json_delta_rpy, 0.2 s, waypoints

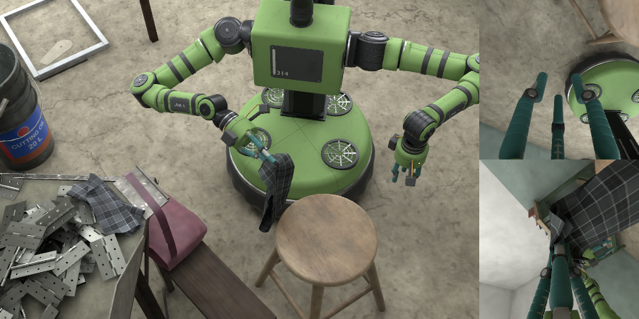R 483 -4 689, 54 82 -18, -10 -15 -98, 4. L 358 353 537, 0 0 -100, 50 -87 0, 41. Camera 1305 186 1872, -56 -19 -81, -23 97 -7

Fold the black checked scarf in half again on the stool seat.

{"right": {"position": {"x": 0.0, "y": 0.1, "z": 1.1}, "grip": 0.00}, "left": {"position": {"x": 0.0, "y": 0.1, "z": 0.3}, "rotation": {"roll": -0.2, "pitch": 0.1, "yaw": 0.6}}}
